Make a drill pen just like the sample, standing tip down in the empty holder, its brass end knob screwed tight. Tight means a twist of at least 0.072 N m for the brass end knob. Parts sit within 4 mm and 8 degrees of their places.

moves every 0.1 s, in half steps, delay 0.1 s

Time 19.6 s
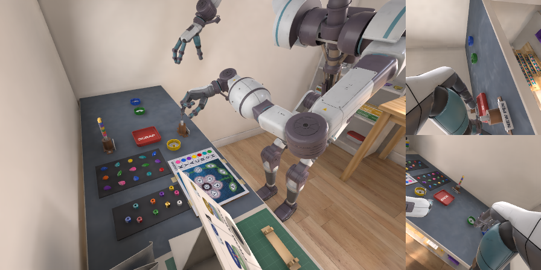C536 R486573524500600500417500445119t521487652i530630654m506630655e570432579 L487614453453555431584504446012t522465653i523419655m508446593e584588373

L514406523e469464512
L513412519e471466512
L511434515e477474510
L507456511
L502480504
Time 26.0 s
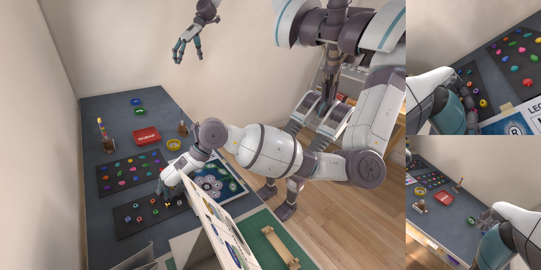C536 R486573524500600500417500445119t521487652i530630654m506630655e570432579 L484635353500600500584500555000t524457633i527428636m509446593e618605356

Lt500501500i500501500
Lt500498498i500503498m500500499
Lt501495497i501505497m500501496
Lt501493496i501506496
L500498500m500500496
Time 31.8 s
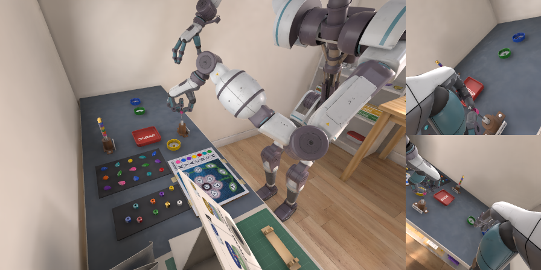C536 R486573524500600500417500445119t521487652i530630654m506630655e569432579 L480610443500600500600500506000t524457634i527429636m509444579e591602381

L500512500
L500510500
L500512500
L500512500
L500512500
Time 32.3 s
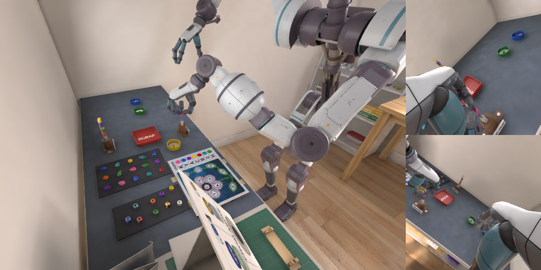C536 R486573524500600500417500445119t521487652i530630654m506630655e569432579 L480613443500600500600500506000t524457634i527429636m509444579e592603381

L500510500
L500512500
L500512500
L500512500
L500512500
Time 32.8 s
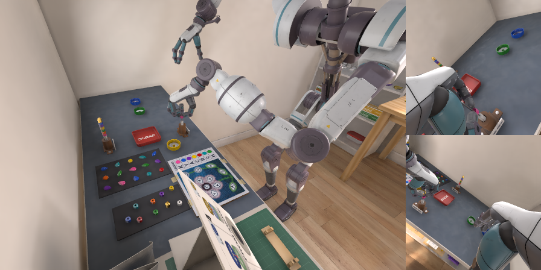C536 R486573524500600500417500445119t521487652i530630654m506630655e569432579 L480616443500600500600500506000t524457634i527429636m509444579e593605381

L500512500t500492496i501507497
L500510498
L500510498
L500510500e502500494
hold
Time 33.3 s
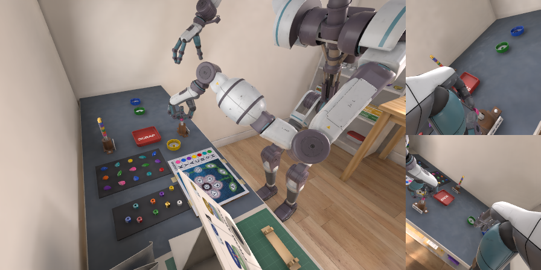C536 R486573524500600500417500445119t521487652i530630654m506630655e569432579 L480619443500600500600500506000t524456633i527429636m509444579e594606381

hold
hold
L500498500t500496498i501504498
L500496500t500501500i500501500
L500496500i500499500
L500492500t500501500
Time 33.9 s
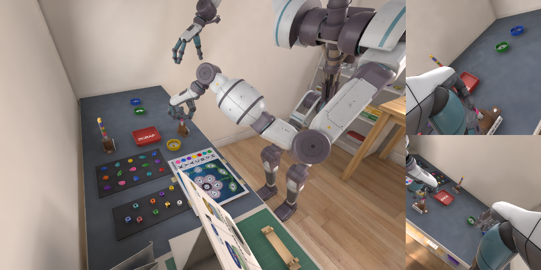C536 R486573524500600500417500445119t521487652i530630654m506630655e570432579 L480619443500600500600500506000t524457633i527429636m509444579e594605381

L500474500t500502500i500497500m500500501
L500452500t500505500i499494499m500501507
L500428500i499494499m500502509
L500412496t500502500m500502509
L498416476m500500507e475458484
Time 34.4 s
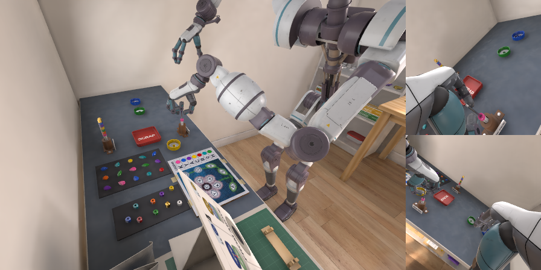C536 R486573524500600500417500445119t521487652i530630654m506630655e570432579 L480610443500600500600500506006t524461633i526423635m509445585e591602380

L493438451500496500500m500500505e488464471
L485476421500494500500
L483512401500492498500
L483528391500492500500
L485530395500492500500
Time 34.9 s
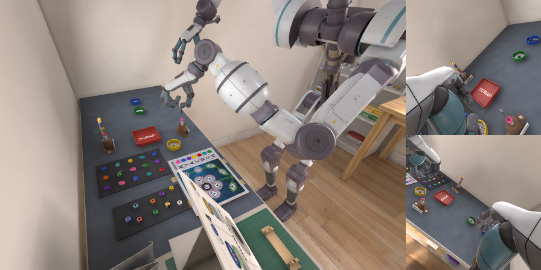C536 R486573524500600500417500445119t521487652i530630654m506630655e570432579 L478598428500600500600500510007t524461633i526422635m509446592e590595373

L485528395500492500500
L483528395500492500500
L483528393500492502500e529494464
L483528393500492502500e526492466
L485526393500492502500e522492471
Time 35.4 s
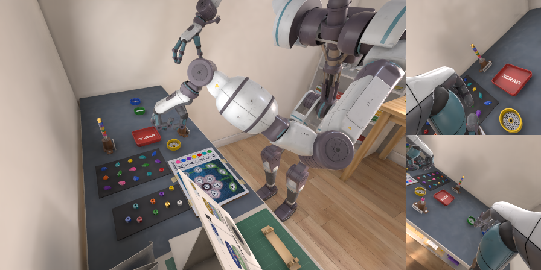C536 R486573524500600500417500445119t521487652i530630654m506630655e570432579 L473607396500600500598500518007t524461633i526422635m509446592e599595362

L485528395500492500500e520494475
L485530395498490500500e518492477
L485528397498490502500
L485528397500492502500
L485528397500492502500
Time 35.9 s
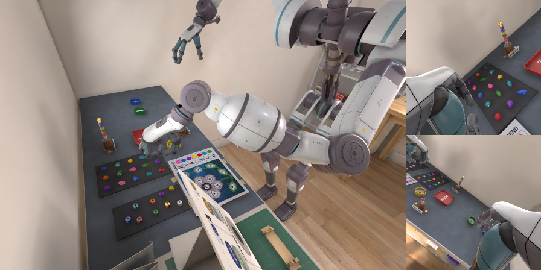C536 R486573524500600500417500445119t521487652i530630654m506630655e570432579 L469613371500600500597500525007t524461633i526422635m509446592e602593357

L487526403498492502500
L488524415498494502500
L490518435500496502500
L493512457500496502500
L495504480
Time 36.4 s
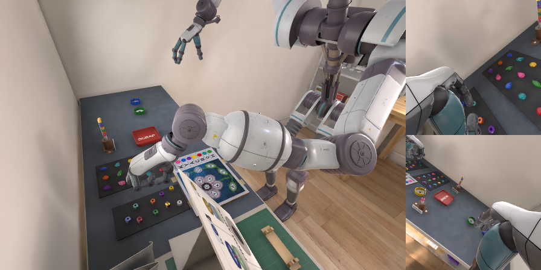C536 R486573524500600500417500445119t521487652i530630654m506630655e570432579 L466620347500600501595500530007t524461633i526422635m509446592e603590354

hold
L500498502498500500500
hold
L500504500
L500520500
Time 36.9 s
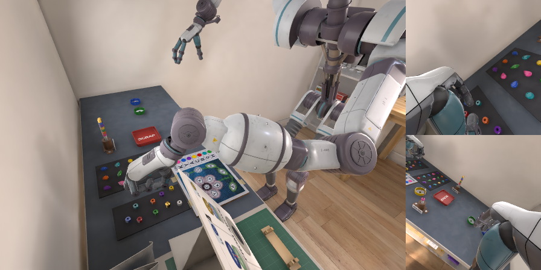C536 R486573524500600500417500445119t521487652i530630654m506630655e570432579 L465620344500600500595500531007t524461633i526422635m509446592e603589354

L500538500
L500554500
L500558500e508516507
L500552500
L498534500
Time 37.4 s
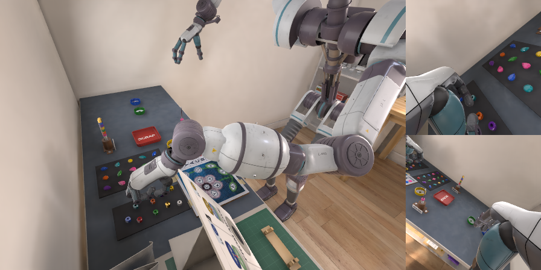C536 R486573524500600500417500445119t521487652i530630654m506630655e570432579 L465632344500600500595500531007t524461633i526422635m509446592e604593356

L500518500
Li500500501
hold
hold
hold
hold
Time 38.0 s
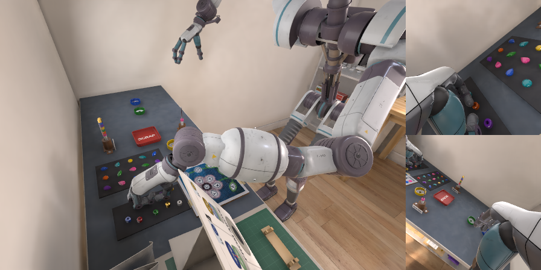C536 R486573524500600500417500445119t521487652i530630654m506630655e570432579 L465635344499600500595501531006t524461633i526423635m509446592e604594357

hold
Li499499502
hold
Li499498502
L500506500
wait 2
L500504500
hold
L500502500
L500494500i499497502
L500478500
L500460500500498500500
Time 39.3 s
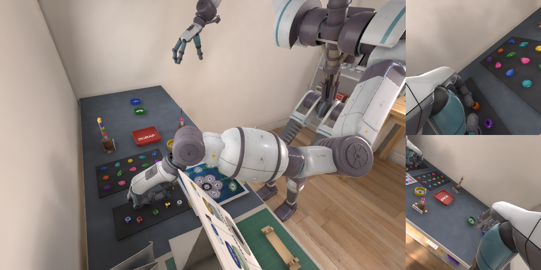C536 R486573524500600500417500445119t521487652i530630654m506630655e570432579 L465633344500600500595500531007t524461633i526420637m509446592e604593356

L500448500500488500500i500501499
L498452502500476500500i500502498
L496468504500468498500
L496484504500466498500i500501499
L496492502498464500500
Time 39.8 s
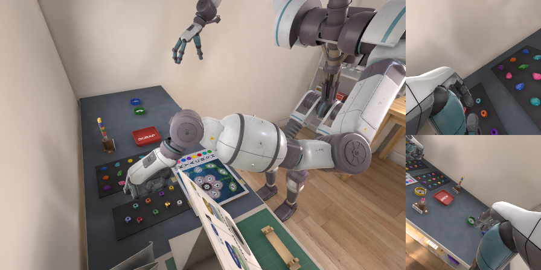C536 R486572524500600500417500445119t521487652i530630654m506630655e570432579 L465623345500600500588500548007t524461633i526422635m509446592e602591357

L496494502498464500500
L496496502500464500500e477494516
L498496502500464498500
L498498502498464498500
L496498504498464500500
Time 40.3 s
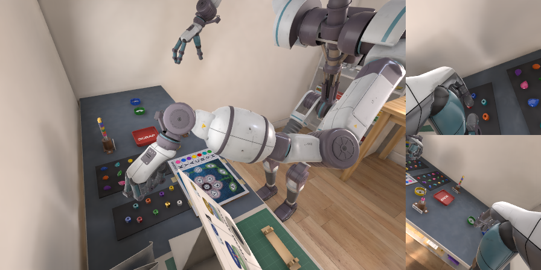C536 R486573524500600500417500445119t521487652i530630654m506630655e570432579 L464621345500600501567500574007t524461633i526422635m509446592e596591361

L496498502498464500500
L496496504498466498500
L496498502500468498500
L498500502500472498500
L498500502498480500500
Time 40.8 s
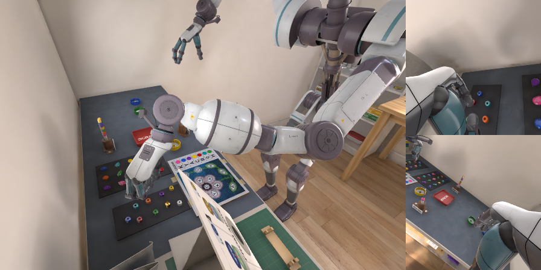C536 R486573524500600500417500445119t521487652i530630654m506630655e570432579 L463621345500600501541499591007t524461633i526422635m509446592e589589368

L498498502498486500500
hold
hold
hold
L500502500
L500512500
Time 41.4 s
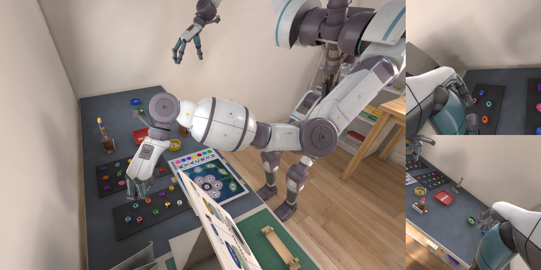C536 R486573524500600500417500445119t521487652i530630654m506630655e570432579 L463621346500600500533500594007t524461633i526422635m509446592e586588371

L502526500
L502540502
L502548502e508514503
L502548502
L502540500
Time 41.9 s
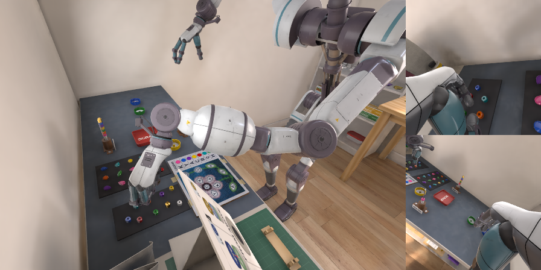C536 R486573524500600500417500445119t521487652i530630654m506630655e570432579 L463630346500600500533500594007t524461633i526422635m509446592e587590372

L500528502500500500500
L500520500
L500512500
hold
hold
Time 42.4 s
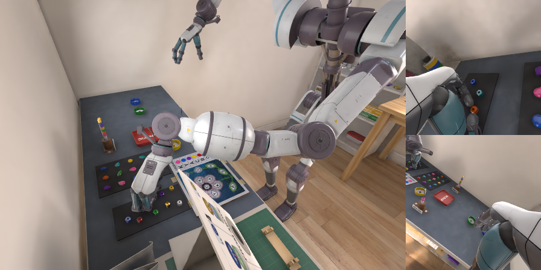C536 R486573524500600500417500445119t521487652i530630654m506630655e570432579 L463636346500600500533500594007t524461633i526422635m509446592e588593373

hold
Lt500499500i500502500
Lt500496500i500505500
hold
Lt500496500i500505500
Lt500497500i500505500
Lt500497500i500505500
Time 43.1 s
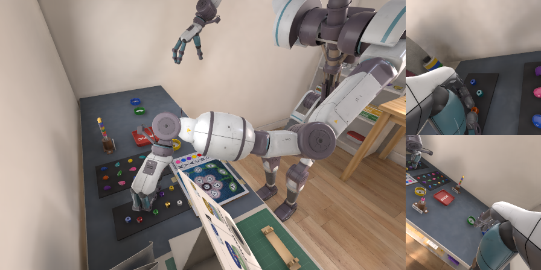C536 R486573524500600500417500445119t521487652i530630654m506630655e570432579 L463636346500600500533500594000t524456634i527428636m509446592e588593373

Lt500501500i500502500
Lt501499498i501502498
Lt501496497i501504497m500500497
Li501503498m500501496
L500496500t500494498i500504498m500500496
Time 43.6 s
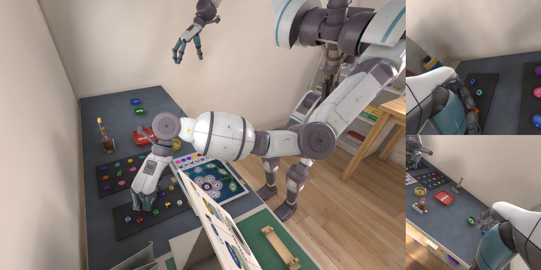C536 R486573524500600500417500445119t521487652i530630654m506630655e570432579 L463636346500600500533500594000t524457633i527430635m509446591e588593373

L500480500i501505498m500500496
L502460504t501493497m500500496
L505438518500506500500t501493497i501507497m500500496
L507426539500512500500
L510434565500520500500t501492496m500500496e509500487
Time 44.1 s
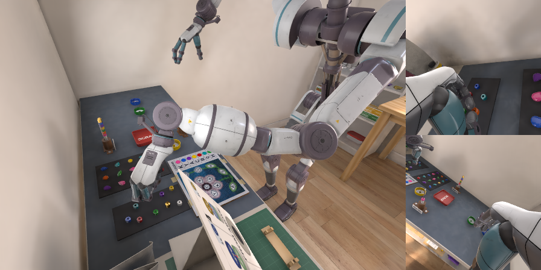C536 R486573524500600500417500445119t521487652i530630654m506630655e570432579 L464626349500600500536500593000t524457634i527429636m509446584e588592372

L514450589500528498500e513508491
L517462601500532498500e514516497
L519464604502534498500m500499498e512516503
L519468608502534498500e508514507
L519468608502534498500e503512510
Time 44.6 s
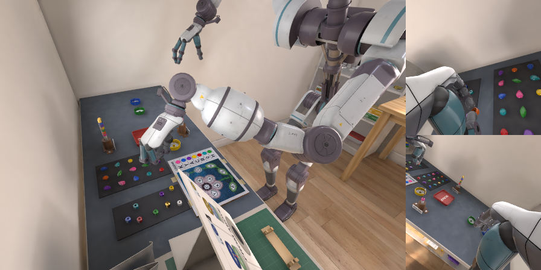C536 R486573524500600500417500445119t521487652i530630654m506630655e570432579 L468613373500600499559501581000t524456633i527429636m509446580e591594370

L517470607502534498500m500499499e499508512
L517468607502534498500e495506512
L517468607502532498500e491500509
L519470608502532498500e489482491
L521470606500534498500e487472487
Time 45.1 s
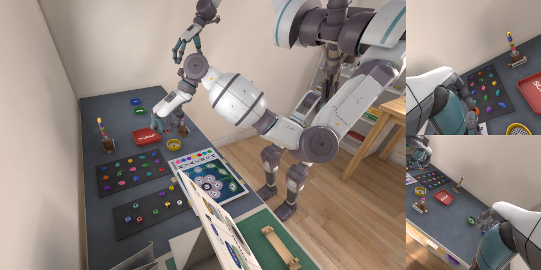C536 R486573524500600500417500445119t521487652i530630654m506630655e570432579 L473604404500600499582501557000t524456633i527429636m509444579e591595372

L523472606502534498500e485462483
L521478610502534498500e482472495
L517484609502534498500e481488513
L517494605502532498500e482502525
L514496591502528500500e486504525
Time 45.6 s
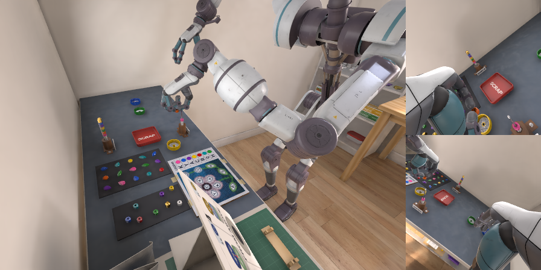C536 R486573524500600500417500445119t521487652i530630654m506630655e570432579 L478599430500600499595500532000t524456633i527429636m509444579e587590371

L511504569502520500500e491506521
L507504545502512500500
L504502522502508498500
hold
L500500500502500500500
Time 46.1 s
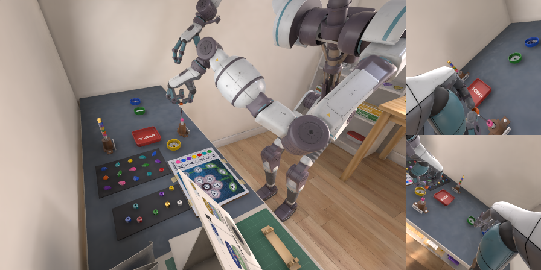C536 R486573524500600500417500445119t521487652i530630654m506630655e570432579 L481599443500600499598500518000t524456633i527429636m509444579e584591376

hold
hold
L500502498
L500504496
L500506496
L500506498
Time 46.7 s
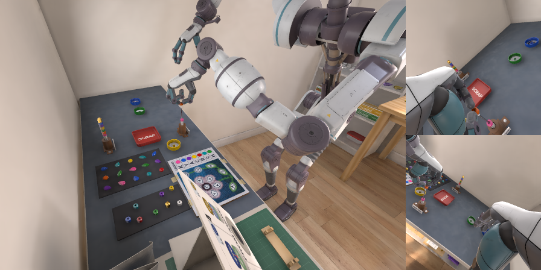C536 R486573524500600500417500445119t521487652i530630654m506630655e570432579 L481600443500600500598500519000t524456633i527429636m509444579e585591376

L500506500
L500506500
L500506500
L500506500
L500508500
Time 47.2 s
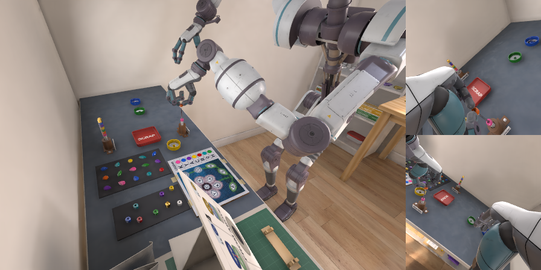C536 R486573524500600500417500445119t521487652i530630654m506630655e570432579 L481601443500600500598500519000t524456633i527429636m509444579e585592376

L500508500
L500510500
L500510500
L500512500
L498510500
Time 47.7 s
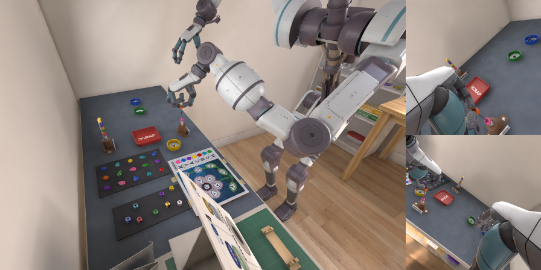C536 R486573524500600500417500445119t521487652i530630654m506630655e570432579 L481604443500600500598500519000t524456633i527429636m509444579e586593376

L498512498
L500510500t501493497i502508496
L502512500
L500510500
L500512500
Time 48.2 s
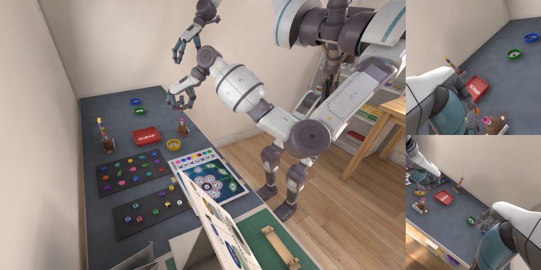C536 R486573524500600500417500445119t521487652i530630654m506630655e570432579 L481606443500600500598500519000t524457634i528430636m509444579e587594376

L500512500
L500512500
L500512500
L500512500
L500512500
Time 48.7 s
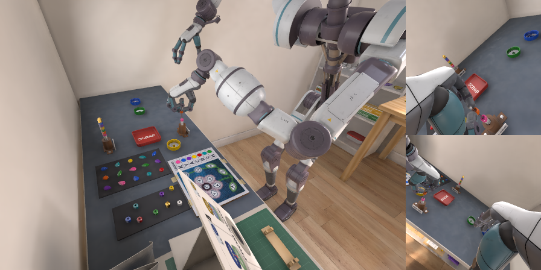C536 R486573524500600500417500445119t521487652i530630654m506630655e570432579 L481610443500600500598500519000t524457634i528430636m509444579e588596376

L500510500
L500512500
L500512500
L500512500
L500510500
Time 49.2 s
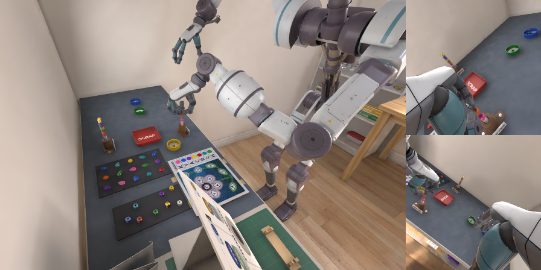C536 R486573524500600500417500445119t521487652i530630654m506630655e570432579 L481613443500600500598500519000t524457634i528430636m509444579e589597377

L500510500e502498496
L500512500e500498496
L500512500
L500512500
L500508500
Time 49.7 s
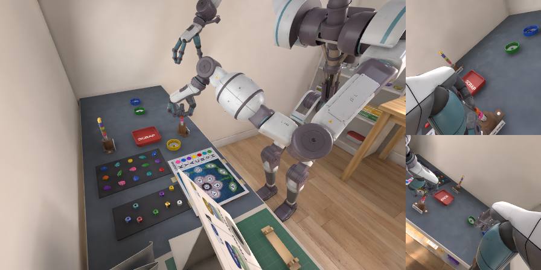C536 R486573524500600500417500445119t521487652i530630654m506630655e570432579 L481616443500600500598500519000t524457634i528430636m509444579e590598376

L500506500
hold
hold
Lt501494498i500506497
L500498500t500498499i500502499
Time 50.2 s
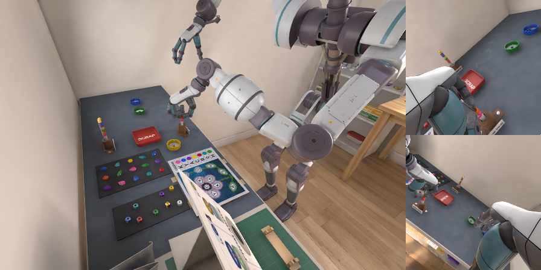C536 R486573524500600500417500445119t521487652i530630654m506630655e570432579 L481617443500600500598500519000t524457634i528430636m509444579e591598376

L500496500t500501500i500499500
L500490500
L502474500t500501500i500498500
L500452500t500503500i500495500m500501505
L500424502t500505500i499493500m500500507
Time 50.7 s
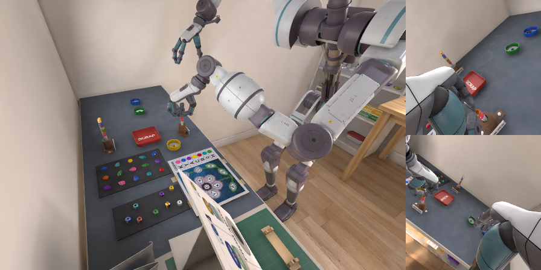C536 R486573524500600500417500445119t521487652i530630654m506630655e570432579 L481613443500600500598500519001t524458634i527428636m509445579e590598376

L498410498500498500500t500503500m500500507e468456496
L496428466500488500500m500500507
L493460427498476500500m500501506
L493498401500470498500t500500499m500501505e516490467
L491518391500466498500m500500503e522476447
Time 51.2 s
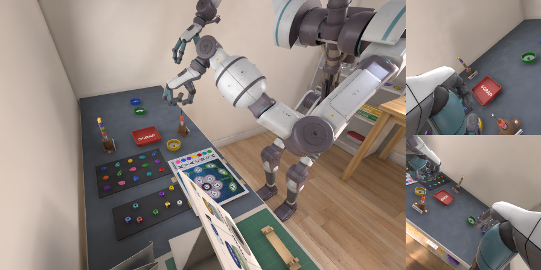C536 R486573524500600500417500445119t521487652i530630654m506630655e570432579 L480597433500600500595500530007t524461634i527422636m509446591e586590374

L490528389500464500500e524476447
L487526391498464500500e523490463
L489528393498466500500e522502477
L489528393500466500500e521504479
L489528393500464500500e517502483
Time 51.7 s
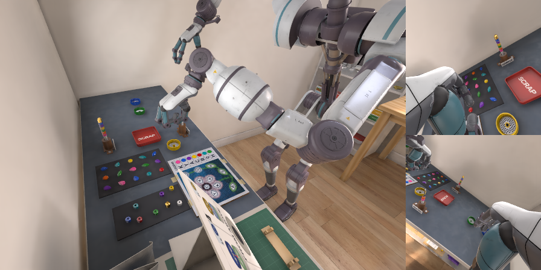C536 R486573524500600500417500445119t521487652i530630654m506630655e570432579 L477604404500600500581499559007t524461633i527422636m509446593e591587363

L489528393498464500500e513500487
L489528391498464502500e511498489
L489528391498466502500e507496490
L489528391498466500500e503496492
L489530391498464500500e498494496
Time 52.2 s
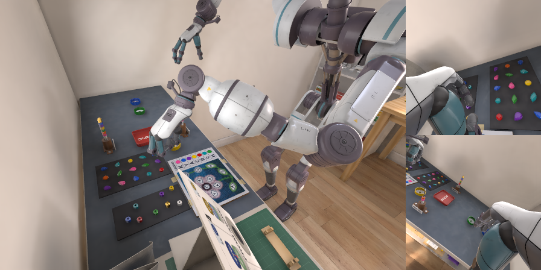C536 R486573524500600500417500445119t521487652i530630654m506630655e570432579 L474611375500600501558499582007t524461633i527422636m509446593e595586359

L492528389498464500500e496490498
L491526391498466500500e492486499
L491524399498468502500e488486501
L490522411498470502500e486486503
L493518433498478502500
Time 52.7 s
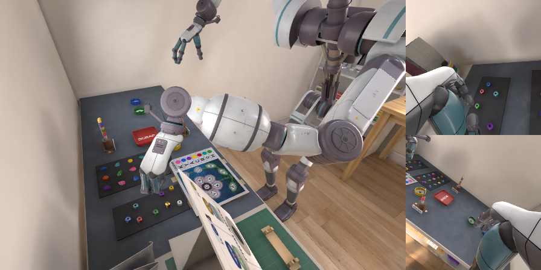C536 R486573524500600500417500445119t521487652i530630654m506630655e570432579 L472618346500600501529499596007t524461633i527422636m509446593e593583359

L495512456498486500500
L498506478
L498502494498498502500
hold
L500500502498500500500
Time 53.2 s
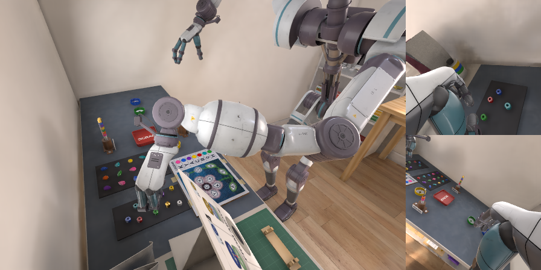C536 R486573524500600500417500445119t521487652i530630654m506630655e570432579 L471621338500600501520499598007t524461633i527422636m509446593e591582360

L500500500
L500512498
L500526494
L499540492
L499546490
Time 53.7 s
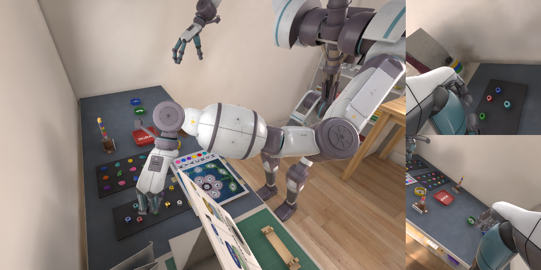C536 R486573524500600500417500445119t521487652i530630654m506630655e570432579 L470626337500600500520500598007t524461633i527422636m509446593e591583360

L498546494
L500540498
L500530500
L500522500
L500510500
